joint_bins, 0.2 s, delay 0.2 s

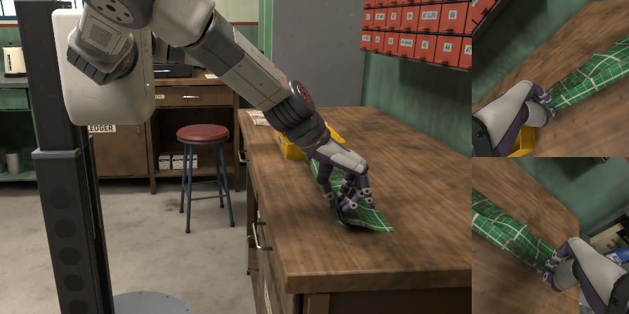R joints -41 119 12 111 52 -26 71, 539 -391 907, 4 0 -100, 100 0 4, 0, tips 16 30 124, 20 44 123, 7 45 124, -12 47 122, -27 88 110. L joints 80 3 -92 92 40 -88 91, 539 -115 908, 4 -1 -100, -100 0 -4, 0, tips 17 -49 120, 20 -62 127, 5 -65 123, -13 -59 122, -27 -60 109. Torso joints 673. Base. Camera 304 -1077 1236, 5 95 -32, 100 -5 -1

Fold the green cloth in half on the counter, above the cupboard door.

133 121 124 134 122 123 128 0 128 128 128 128 128 128 128 128 128 128 128 128 128 128 128 126 128 126 134 125 124 133 0 128 128 128 128 128 128 128 128 128 128 128 128 128 128 128 128 128 128 128
